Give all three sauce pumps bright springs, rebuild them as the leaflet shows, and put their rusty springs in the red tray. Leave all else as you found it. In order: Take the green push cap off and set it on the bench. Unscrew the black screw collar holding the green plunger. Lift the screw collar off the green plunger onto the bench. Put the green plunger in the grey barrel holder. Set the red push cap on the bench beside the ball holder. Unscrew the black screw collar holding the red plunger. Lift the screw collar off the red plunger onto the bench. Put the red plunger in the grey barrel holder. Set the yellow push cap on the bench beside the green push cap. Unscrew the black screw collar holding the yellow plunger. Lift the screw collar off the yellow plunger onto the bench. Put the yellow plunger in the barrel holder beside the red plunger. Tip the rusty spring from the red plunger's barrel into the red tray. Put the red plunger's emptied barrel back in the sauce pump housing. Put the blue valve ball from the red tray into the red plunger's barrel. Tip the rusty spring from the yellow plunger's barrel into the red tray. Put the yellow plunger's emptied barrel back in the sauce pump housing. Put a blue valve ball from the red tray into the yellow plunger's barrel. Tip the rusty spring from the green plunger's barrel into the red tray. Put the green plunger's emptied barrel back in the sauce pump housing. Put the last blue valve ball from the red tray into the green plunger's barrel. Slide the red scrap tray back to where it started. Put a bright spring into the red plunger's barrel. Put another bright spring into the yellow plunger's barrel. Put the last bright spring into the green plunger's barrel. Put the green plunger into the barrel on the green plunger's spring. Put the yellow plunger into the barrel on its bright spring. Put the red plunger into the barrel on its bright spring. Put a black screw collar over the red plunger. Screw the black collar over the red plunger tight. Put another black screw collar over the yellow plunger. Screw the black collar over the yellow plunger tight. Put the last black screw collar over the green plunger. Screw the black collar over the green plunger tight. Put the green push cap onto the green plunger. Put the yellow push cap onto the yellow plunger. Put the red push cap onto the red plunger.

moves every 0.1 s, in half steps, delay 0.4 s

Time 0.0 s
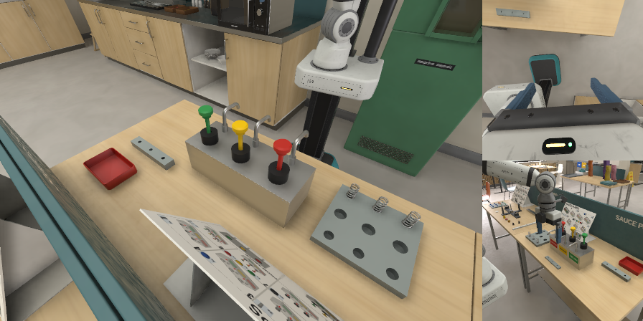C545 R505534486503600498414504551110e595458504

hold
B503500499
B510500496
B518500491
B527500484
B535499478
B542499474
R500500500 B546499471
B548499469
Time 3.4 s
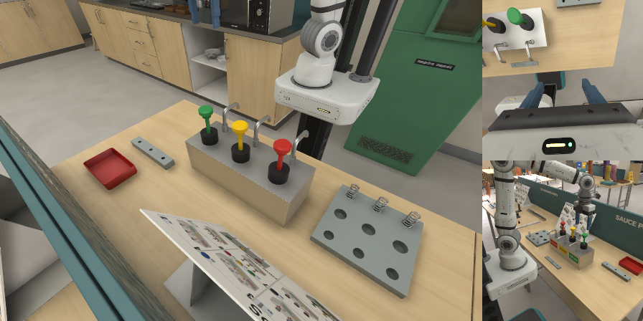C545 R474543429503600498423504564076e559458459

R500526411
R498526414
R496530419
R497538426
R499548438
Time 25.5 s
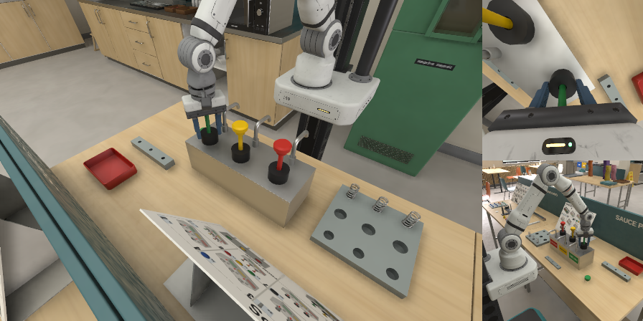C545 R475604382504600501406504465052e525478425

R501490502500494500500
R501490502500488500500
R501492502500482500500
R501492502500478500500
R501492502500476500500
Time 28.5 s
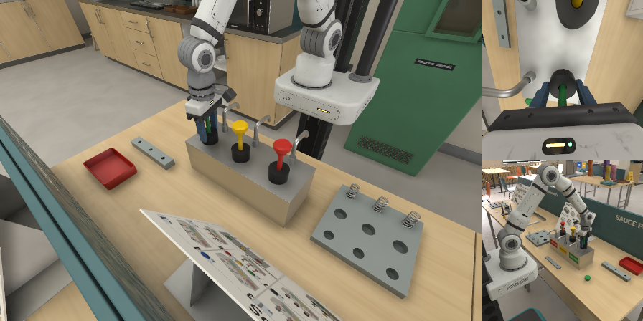C545 R475604382502600504459504409052e525478424

R502490499498486501500
R502490499498468501500
R503490501500450500500
R501490502500438500500
R501490502500432500500
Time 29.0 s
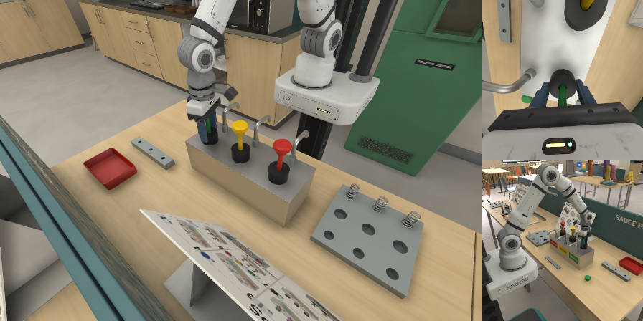C545 R475604382502600504467504406052e525478424

R501492502500432500500
R501492502500444500500
R501492502500460500500
R501492502500480500500
R501492502500494500500
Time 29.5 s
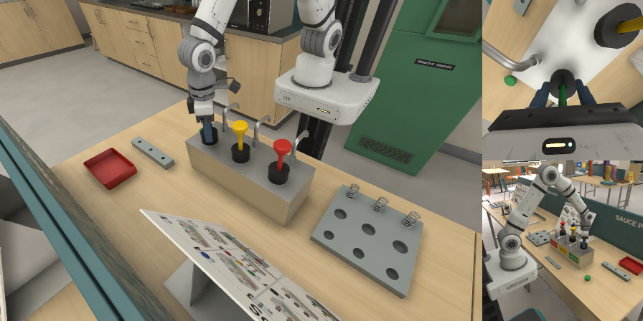C545 R476604382499600504522504403052e525478424

hold
hold
R501496502
R501498502500500500514
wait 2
R501502502
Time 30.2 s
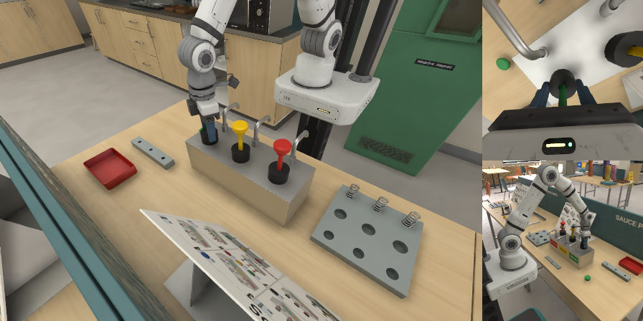C545 R476604382499600504540504409052e525478424

R501502502500504500500
R501500502500520500500
R500498500500542500500
R500500500500568500500
R500500500500586500500
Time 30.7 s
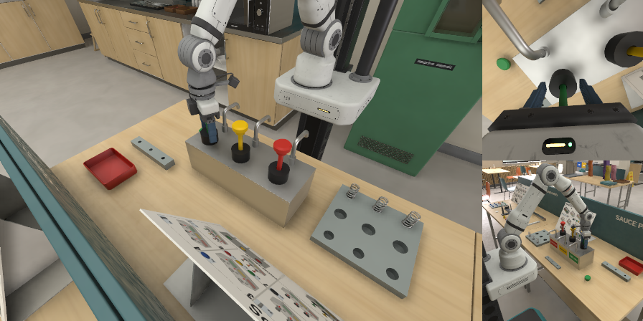C545 R476604383499600504540504408066e525478424

R502500499500594500500
R502498499500598500500
R500500500500598500500
R500500500500598500500
R500500500500598500500
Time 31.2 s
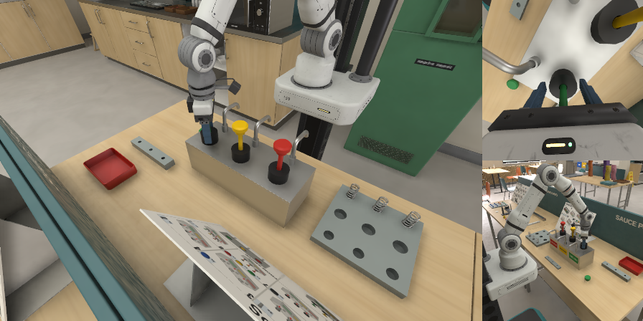C545 R476604382501600504485504401066e525478424

R502498499500596500500
R501500502500596500500
R501500502500598500500
R500500500500598500500
R500498500500598500500
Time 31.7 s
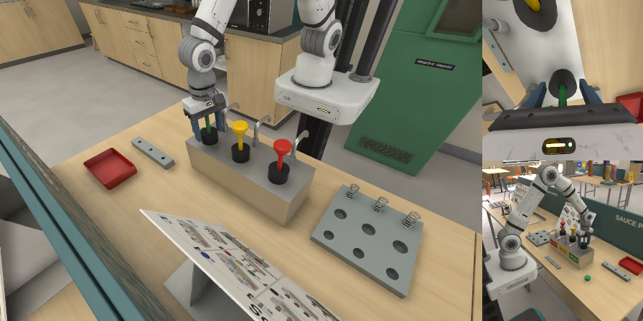C545 R475604382504600502412504453066e525478424

R500498500500596500500
R501500502500596500500
R500500500500598500500
R500500500500598500500
R500498500500598500500
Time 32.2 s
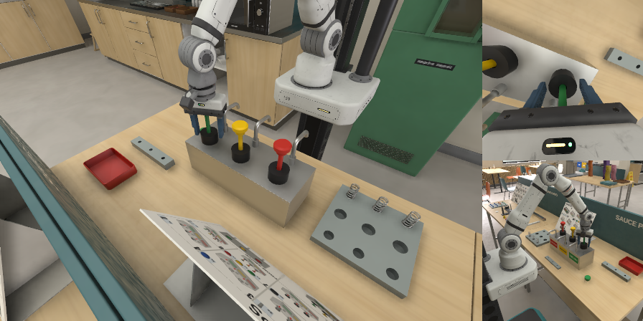C545 R475604382503600498405504532066e525478425

R500500500500598500500
R500500500500596500500
R500500500500596500500
R500500500500598500500
R500500500498598501500
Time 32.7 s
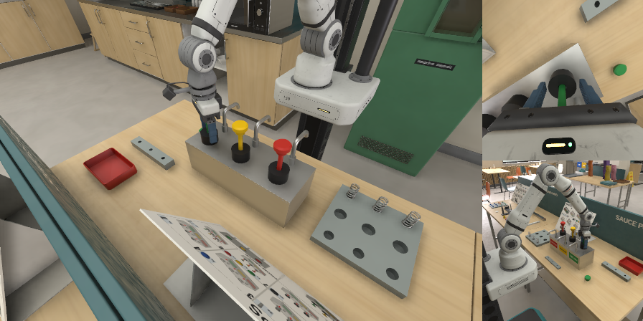C545 R475604383500600496477504597066e525478424

R500500500498596501500
R501498502500596500500
R501498502500598500500
R500498500500598500500
R500500500500598500500
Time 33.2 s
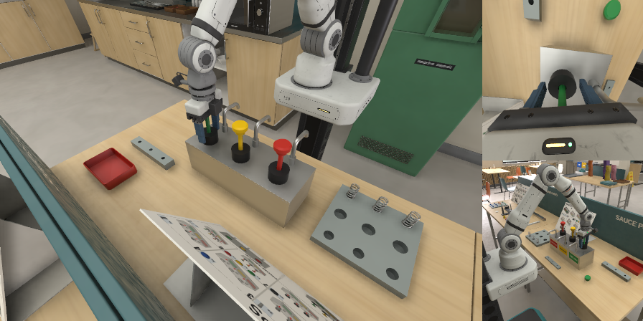C545 R475604383497600497563504578066e525478424

R500500500500594500500
R500500500500576500500
R500500500500556500500
R500500500500530500500
hold
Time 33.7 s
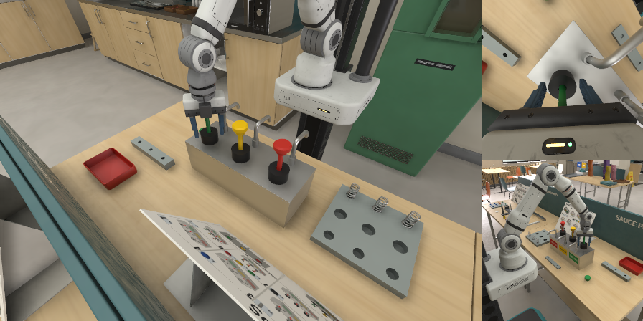C545 R476604383496600500600504506066e525478425

hold
R500498500500500500460
R500498500500500500460
R500500500500500500460
R500500500500500500460
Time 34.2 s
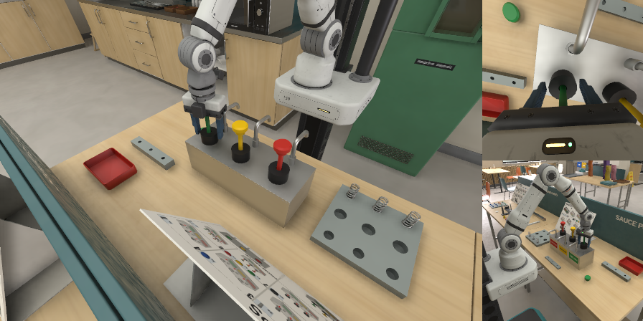C545 R476604383497600502593504464066e524478424

R500500500500500500490
R500500500500500500490
R500500500500500500490
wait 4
R500496500
R500494500500498500500
R500492500500484500500
R500492500500470500500
R500492500500452500500
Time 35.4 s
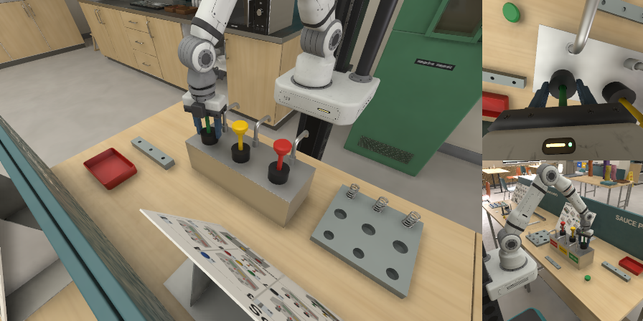C545 R476604383497600502593504463053e525478425

R501492502500438500500
R501492502500432500500
R503492501500432500500
R501492502500444500500
R501492502500460500500
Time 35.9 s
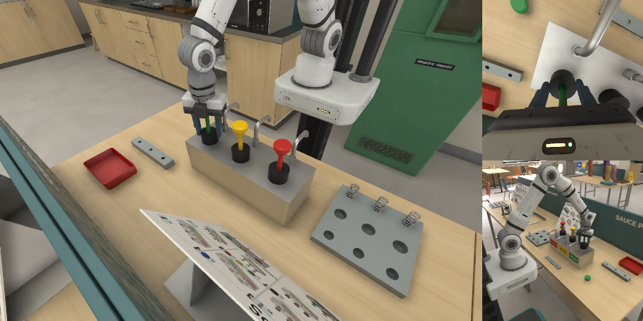C545 R476604383496600501599504491053e525478425

R501494502500480500500
R501494502500494500500
hold
hold
R503492501500486500500
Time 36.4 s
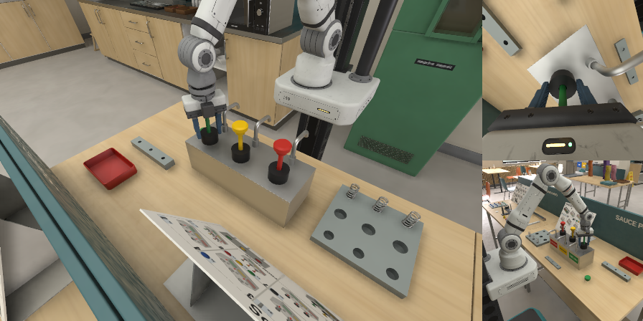C545 R475604383496600499593504538053e525478425

R503492501500468500500
R503492501500450500500
R503492501500438500500
R503492501500432500500
R503492501500432500500
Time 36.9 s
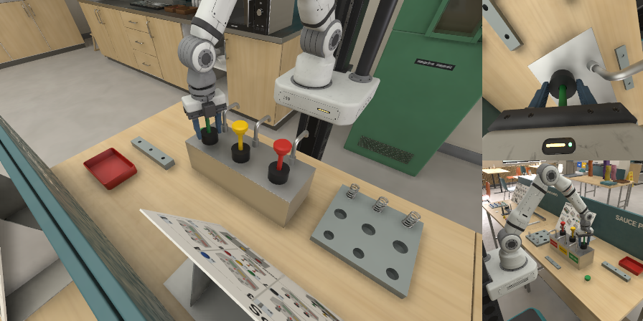C545 R475604383496600499588504547053e525478425

R503492501500444500500
R503492501500460500500
R503492501500478500500
hold
hold
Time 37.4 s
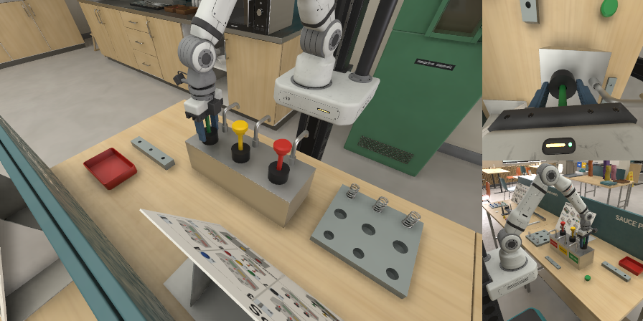C545 R475604383498600497549504587053e525478425

R504492503500486500500
R503492501500470500500
R503492501500452500500
R503492501500438500500
R503492501500430500500
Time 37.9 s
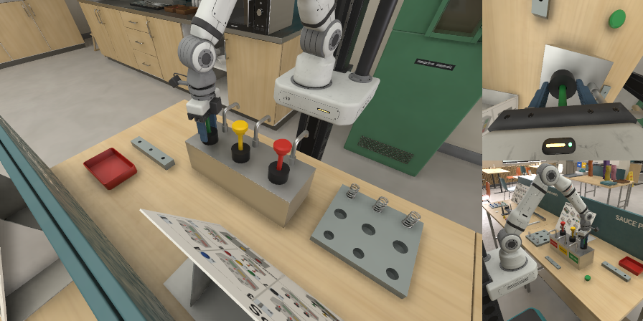C545 R475604383498600497532504595053e525478425

R504492503500432500500
R504492503500444500500
R502492504500460500500
R502492504500478500500
hold
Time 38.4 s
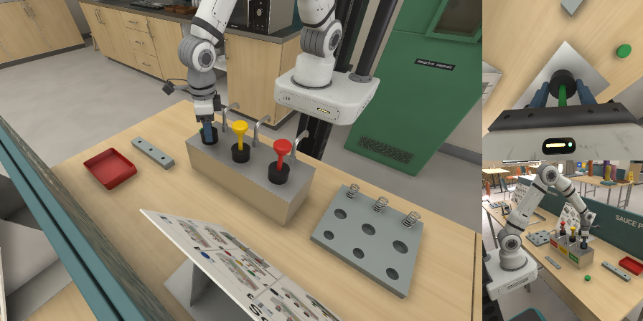C545 R474604383500600496484504599053e525478425

hold
R502494504500486500500
R502494504500470500500
R502494504500452500500
R502494504500438500500
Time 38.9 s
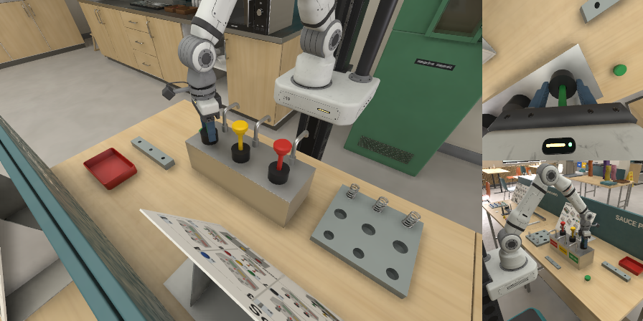C545 R474604383501600496459504591053e525478425

R502494504500432500500
R502494504500432500500
R502494504500444500500
R502494504500460500500
R502494504500478500500
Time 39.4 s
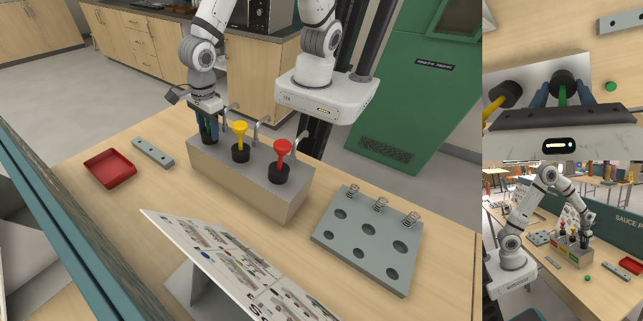C545 R474604382502600497427504568053e525478425

hold
hold
R502492504
R502490504
R502486504
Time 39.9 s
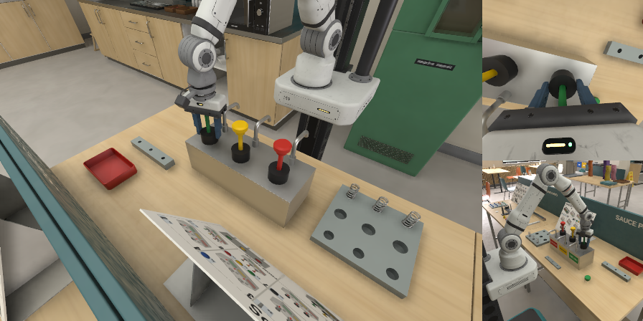C545 R475604382503600498407504536053e525478425

R502484504
R502482504
R502478504
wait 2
R502482504
R502484504500498500500
R502486504500486500500
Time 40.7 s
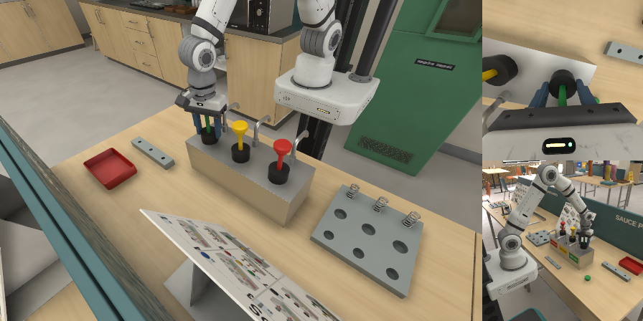C545 R475604382503600498407504536053e525478425

R502486504500472500500
R502486504500452500500
R502486504500438500500
R502486504500432500500
R501486502500434500500
R501488502500444500500
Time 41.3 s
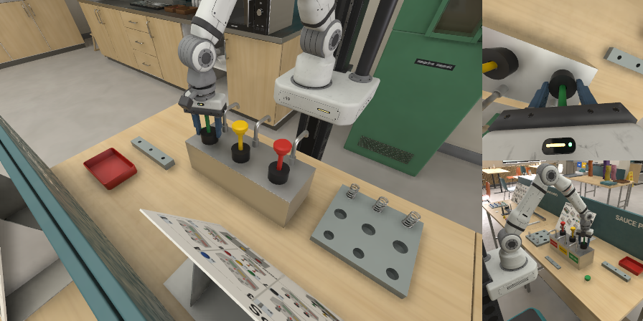C545 R475604382504600499402504521053e525478425

R501488502500460500500
R501488502500478500500
hold
hold
R499488503500486500500
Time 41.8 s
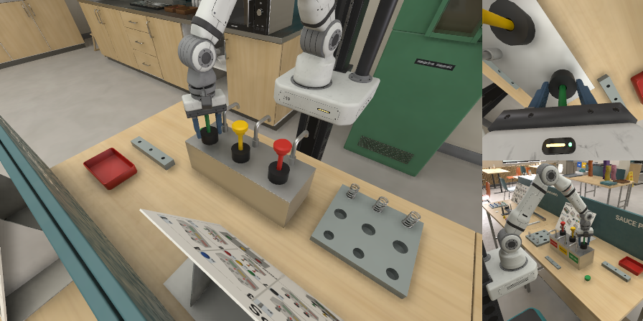C545 R475604382504600501407504463053e525478425

R499488503500470500500
R499486503500452500500
R499486503500438500500
R499486503500430500500
R499486503500432500500
